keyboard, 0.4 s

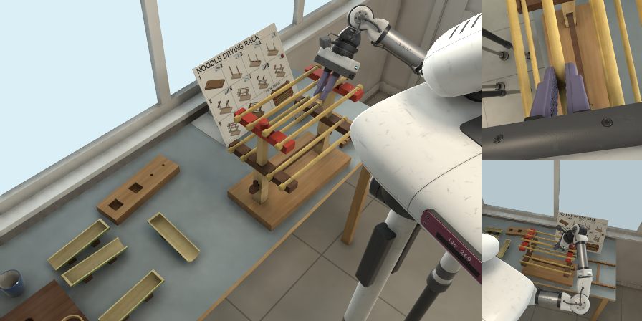R 223 757 983, -41 82 -40, -71 0 71, 11. Base. Camera 1100, 0 72 69, 100 0 0

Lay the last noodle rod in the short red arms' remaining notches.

> a1 f13 l1 x11
